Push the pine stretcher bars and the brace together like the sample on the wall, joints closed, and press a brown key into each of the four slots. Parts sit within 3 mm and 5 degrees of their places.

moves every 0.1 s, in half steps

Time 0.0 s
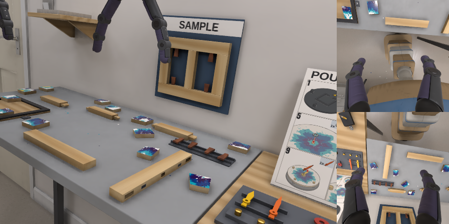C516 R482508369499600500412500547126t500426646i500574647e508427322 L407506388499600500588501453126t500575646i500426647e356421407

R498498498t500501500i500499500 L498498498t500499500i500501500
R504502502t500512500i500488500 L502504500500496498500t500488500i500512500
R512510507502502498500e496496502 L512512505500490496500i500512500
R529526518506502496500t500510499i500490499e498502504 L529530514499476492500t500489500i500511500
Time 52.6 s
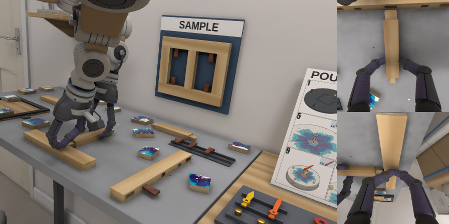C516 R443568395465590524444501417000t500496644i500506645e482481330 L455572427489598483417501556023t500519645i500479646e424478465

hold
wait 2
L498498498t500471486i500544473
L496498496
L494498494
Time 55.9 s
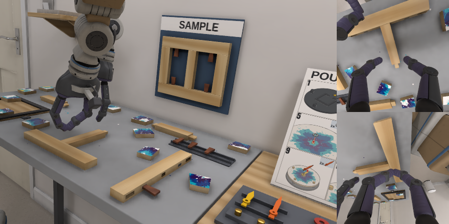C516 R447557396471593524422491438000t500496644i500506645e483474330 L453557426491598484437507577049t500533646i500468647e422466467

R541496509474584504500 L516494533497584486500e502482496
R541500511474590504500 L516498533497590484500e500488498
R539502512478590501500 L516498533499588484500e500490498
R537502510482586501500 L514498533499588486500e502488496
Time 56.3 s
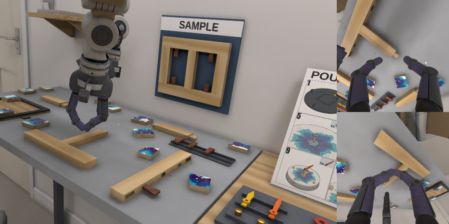C516 R456557399484596522401483500000t500496644i500506645e480475333 L457557434493599488497512599049t500533646i500468647e422462468

R533504508486578501500 L516496531499588488500e505484490
R524502506492560501500 L518494531499592486500
R514502501496536498500 L518496533501592486500
R506498498498516498500 L516498533501590488500
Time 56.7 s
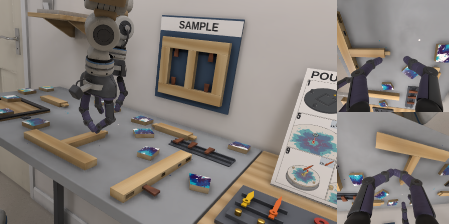C516 R461558400491597521409484538000t500496644i500506645e479477335 L462556441495599491560510579049t500533646i500468647e422458467

L516498533501590490500
R500498498 L518498533503590490500e504500496
R498498498500500500500 L518500533503590492500e502512502
L516504533503592492500e502514502
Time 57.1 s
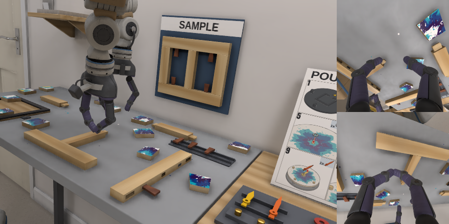C516 R461558400492598521409484539000t500496644i500506645e478477336 L466557449496600495597505526049t500533646i500468647e422458466

L514506531504592494500e504518500
L514508529506584494500
L514508525506576496500e506516498
L511506517504558496500e506512496
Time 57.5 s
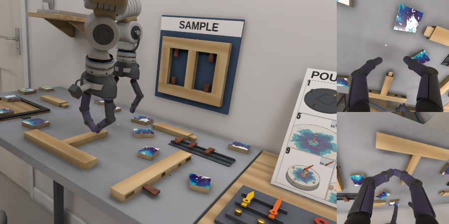C516 R461558400492598521409484539000t500496644i500506645e478477336 L469559455498600499595501468049t500533646i500468647e423460466

L505504510502536498500
L502498504502518498500
hold
hold
hold
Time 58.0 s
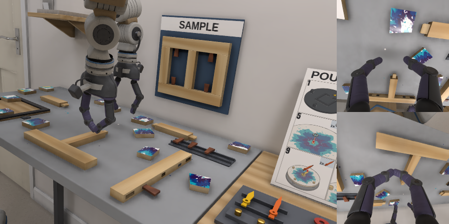C516 R461558400492598521409484539000t500496644i500506645e478477336 L470560456499600500590501457049t500533646i500468647e423461466

hold
hold
L498498496
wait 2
L498496496
hold
B501500499
B505497494
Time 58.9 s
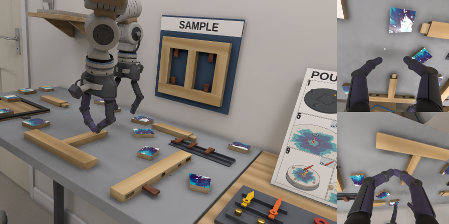C516 R461558400492598521409484539000t500496644i500506645e478477336 L470560455499600500590500457049t500533646i500468647e423461466

R500498496 B513491483
L502498496 B522484472
B529480464
B533477459
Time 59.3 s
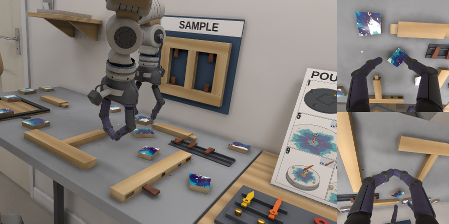C516 R477558391493597521413484547000t500496644i500506645e487477326 L491560445499600500586501450049t500533646i500468647e442461460

B534476458
B531478461
B524484470
B515490480
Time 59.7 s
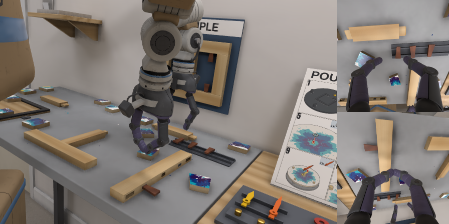C516 R495558378496597522418484555000t500496644i500506645e498477313 L514560431499600500581501441049t500533646i500468647e467460451

B506495492
hold
hold
hold
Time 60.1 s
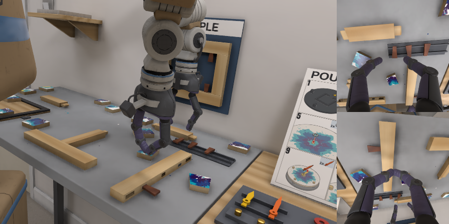C516 R495558377496598522418484556000t500496644i500506645e500477310 L514560430499600500580500440049t500533646i500468647e471460450

hold
hold
hold
hold
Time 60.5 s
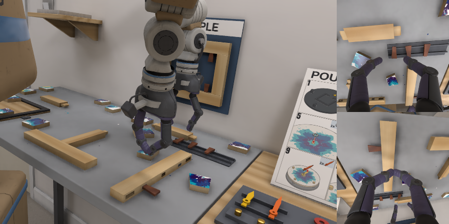C516 R495558377496598522418484556000t500496644i500506645e500477310 L514560430499600500580501440049t500533646i500468647e471461450

hold
hold
hold
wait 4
L500512496t500489500i500512500
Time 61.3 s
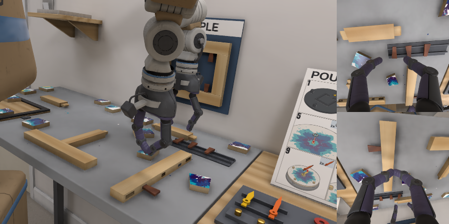C516 R495558377496598522418484556000t500496644i500506645e500477311 L514560430499600500580500440048t500532646i500468647e471461450

L500528494
L502534494t500498500i500505499e510542493
L502536494t500488496i500519493
L500532496t500496499i500507498
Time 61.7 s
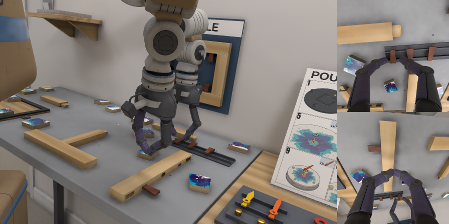C516 R495558377496598522418484556000t500496644i500506645e500477311 L515568429499600500580501441019t500520644i500484644e472467448

L498522498t500485495i500521492
L496514496t500503503i500493504
L498508496t500505503i500491504
L498506498t500508504i500486506
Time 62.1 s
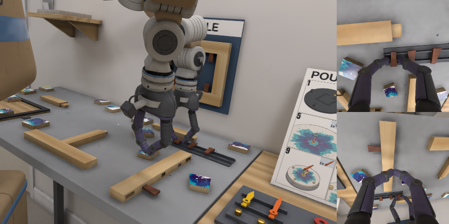C516 R495558377496598522418484556000t500496644i500506645e500477311 L515571429499600500580501440021t500520646i500483646e473470447

Lt500503501i500493502
Li500498500
Li500498500
hold
Lt500502500
Li500499501
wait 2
L498494498
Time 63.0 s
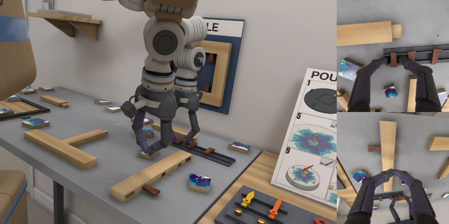C516 R495558377496598522418484556000t500496644i500506645e500477311 L515571429499600500580501440026t500522646i500480646e473470447

L498492498t500499500
hold
hold
Li500501499
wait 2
Lt500495500i500505500
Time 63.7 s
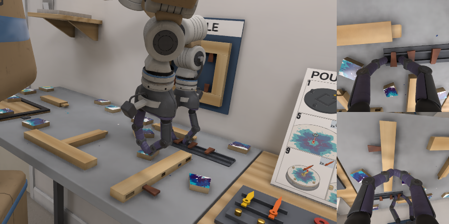C516 R495558377496598522418484556000t500496644i500506645e500477311 L515571429499600500580501440024t500521646i500480646e473470448

Li500504500
Lt500495500i500504500
Lt500495500i500504500
Lt500495500i500504500
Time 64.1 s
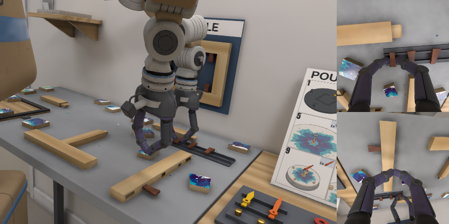C516 R495558377496598522418484556000t500496644i500506645e500477311 L515571429499600500580501440013t500514646i500485646e473470448

Lt500495500i500504500
Lt500497499i500506498
Lt500489494i500518491
Lt500481489i500530483
Lt500478488i500532482
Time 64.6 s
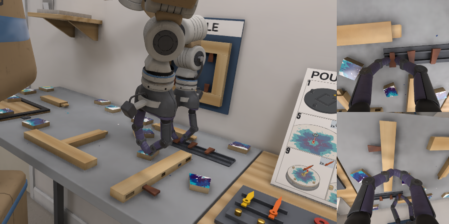C516 R495558377496598522418484556000t500496644i500506645e500477311 L515571429499600500580501440008t500511645i500487645e473470448

hold
hold
L498480498
L498462496
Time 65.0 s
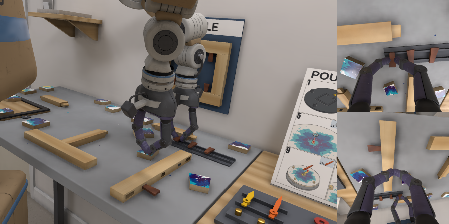C516 R495558377496598522418484556000t500496644i500506645e500477311 L515569429500600500580500441007t500511645i500487645e472469448

L497440492500496500500
L497432484500486500500
L500448468500466500500
L501472452500446502500
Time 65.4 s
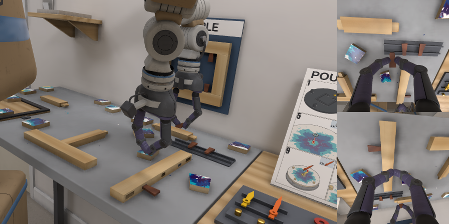C516 R495558377496598522418484556000t500496644i500506645e500477311 L516558425500600500589500455007t500511645i500487645e472463449

L504488438500428502500
L505496426500418500500
L505500424500414500500e523518446
L505502422500412500500e522508436
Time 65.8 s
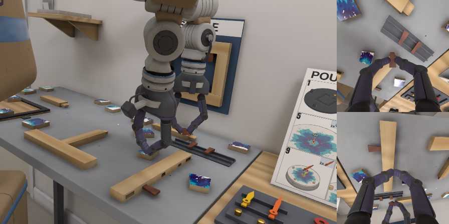C516 R495558377496598522418484556000t500496644i500506645e500477311 L517558410499600499599501513007t500511645i500487645e476466440

L505504422500412500500e520508433
L503508424500412500500e520516435
L503512428500416500500e514526435
L504512436500426500500e508522437
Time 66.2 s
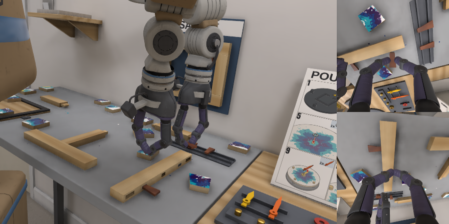C516 R495558377496598522418484556000t500496644i500506645e499477311 L519560395499600499573501568007t500511645i500487645e479469426

L503508454500448500500e505512450
L500504470500466498500e502506470
L497500486500484498500
hold
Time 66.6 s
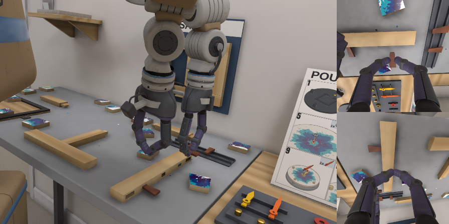C516 R495558377496597522418484556000t500496644i500506645e500477311 L519561390500600499557501582007t500511645i500487645e480470420

L498496500
L498496500500500500500
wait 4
L496498500
L496498502
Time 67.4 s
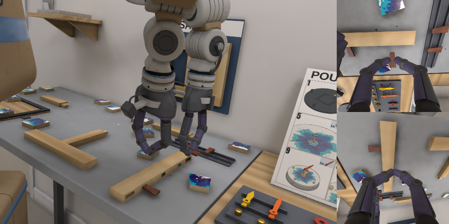C516 R495558377496597522418484556000t500496644i500506645e500477311 L519561390500600499557501582007t500511645i500487645e480470420

hold
hold
hold
R498510498 L496512500
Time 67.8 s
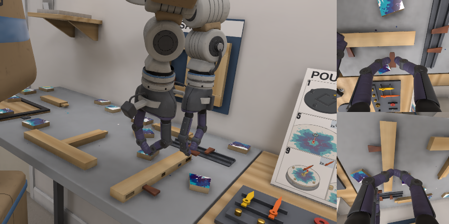C516 R495558377496597522418484556000t500496644i500506645e500477311 L519561390500600499557501582007t500511645i500487645e480470420

R500526498 L496526502
R500534500 L496536504
R500534500 L496536504
R498530500 L496528502
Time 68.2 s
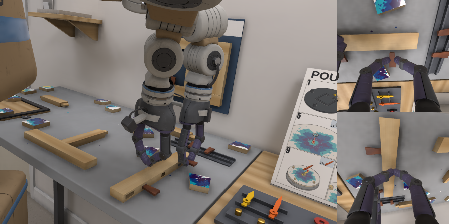C516 R496566378496598522418484556000t500496644i500506645e499481311 L519569391500600499557501582007t500511645i500487645e480475419

R498526498 L496522500
R498518498 L496514498
R498512498 L496508500
R496514498
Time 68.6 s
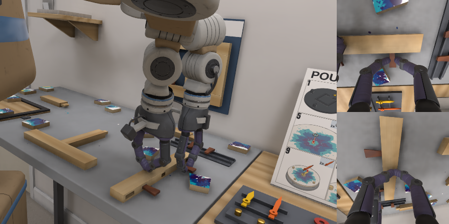C516 R496568377496597522418484556000t500497643i500506646e498483311 L519572391500600499557501582007t500511645i500487645e480477419

R496518498t500526483
L498498500
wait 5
L498496500
L496496502
L492496504
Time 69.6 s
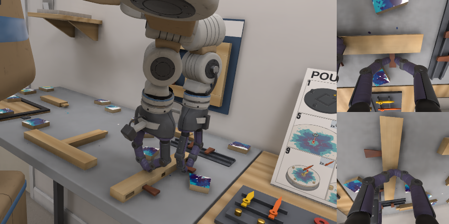C516 R496568377496597522418484556000t500497643i500506645e498483311 L519572391500600499557501582007t500511645i500487645e480478419

L492498504
L492498504
hold
hold
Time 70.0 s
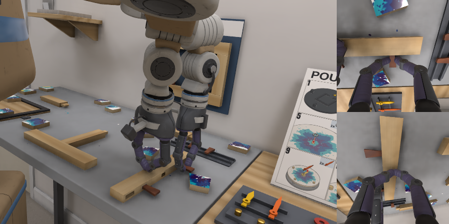C516 R496568377496597522418484556000t500497643i500506646e498483311 L518572392500600499557501582007t500511645i500487645e480477420

hold
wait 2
L494498502
L490498505502500502500
L490498507
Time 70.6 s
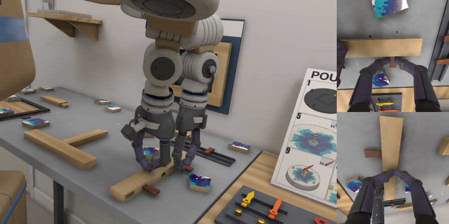C516 R496568377496597522418484556000t500497643i500506646e498483311 L517572392499600500557500582007t500511645i500488645e480477421

L490498507
L490498505
hold
hold
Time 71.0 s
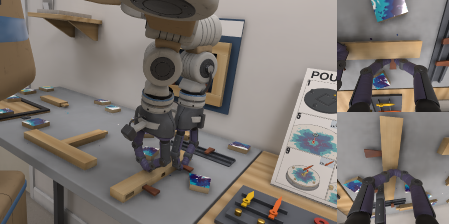C516 R496568377496597522418484556000t500497643i500506645e498483311 L516572393499600500557500582006t500511645i500489645e479477422

hold
hold
L496498502
hold
L494498504
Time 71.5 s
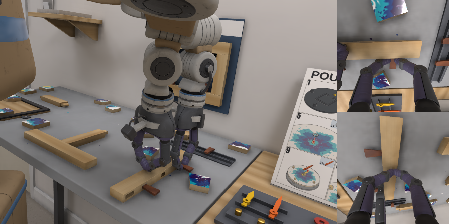C516 R496568377496597522418484556000t500497643i500506646e498483311 L516572393499600500557500582006t500511645i500488645e479477422

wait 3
L494498504
hold
hold
L496498500t500489495i500516493
L498496498t500500499i500501500
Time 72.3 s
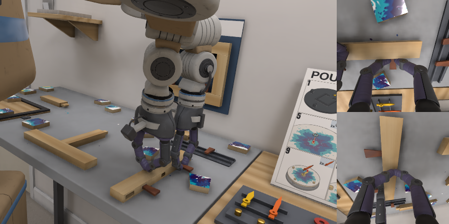C516 R496568377496597522418484556000t500497643i500506645e498483311 L516572393499600500557500582006t500511645i500488645e479477422

Lt500502500i500498500
R496514498 L500494500t500503500i500496500
R498494498 L500482500t500506500i500494500
R498470496 L500464502500502500500t500508500i500493500
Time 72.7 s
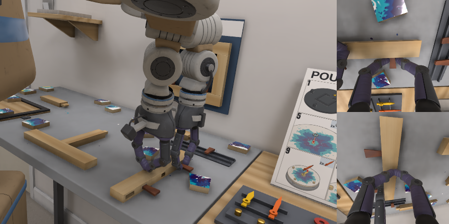C516 R496568377496598522418484556000t500497644i500506646e498483311 L516571393499600500557500582015t500515645i500484646e480476422

R498446494502496500500 L498440504500508500500t500506501i500495501
R495436488504490502500 L499426512500516500500
R492456474510480505500 L502442526500536500500
R489478461515468509500 L509466544500558502500
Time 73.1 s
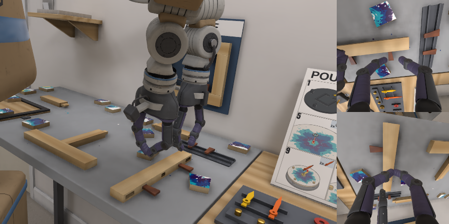C516 R495558375493597525415481549000t500496644i500506646e502478306 L517559396500600500568500574026t500521646i500479647e479468426

R487494453519458509500 L514484559498580502500
R487502451521458509500 L515492571498592500500
R488504463518468507500 L515500575498598500500e492476527
R490502477512480505500e506506462 L517504573500598500500e495488516
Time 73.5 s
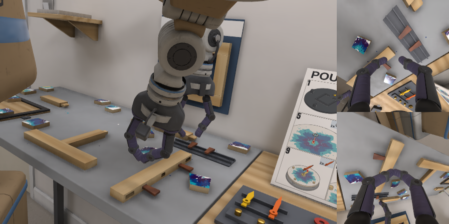C516 R493558366480592534406472521000t500496644i500506646e506481290 L521557409498600500598502519026t500521646i500479647e477462433

R493500488506490502500 L517506571500592498500e495508518
L512508561500580498500e497514520
L507508546500560500500e501518510
L506502528500538500500e502516502
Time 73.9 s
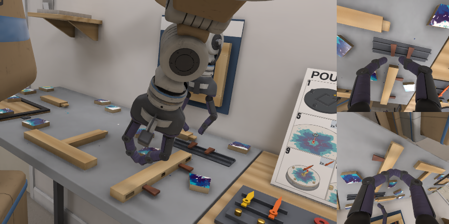C516 R492558365478591536406470516000t500496644i500506646e506481288 L524559422499600500593501462026t500521646i500479647e476463437

R498498496 L501500512500518500500
hold
L496496498
hold
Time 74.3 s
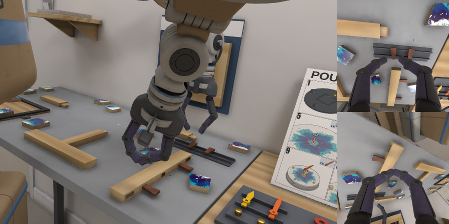C516 R492558365478591535406470516000t500496644i500506646e506481287 L524559424499600500589501455026t500521646i500479647e476464438

hold
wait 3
L498500498500504500500
L498502498500506500500
L498512496500508498500
